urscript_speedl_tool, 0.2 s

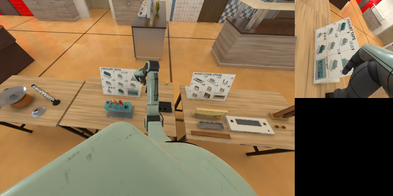R -51 607 592, 10 99 12, -75 0 66, 27, tips 20 24 149, 20 88 150, 8 53 89, -13 48 79. Base. Head 53 55. Camera 902, 0 82 57, 100 0 0

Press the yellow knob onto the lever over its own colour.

speedl(in_tool([-0.235, -0.033, 0.015, 0.01, -0.31, 0.11]), a=5)
rq_move(196)
set_thumb([0.000, 0.000, 0.000])
set_index([0.000, 0.000, 0.000])
set_middle([0.000, 0.001, 0.005])
set_ring([0.000, 0.000, 0.000])
set_base([0.000, 0.000, 0.00])
set_head([0.00, 0.00])
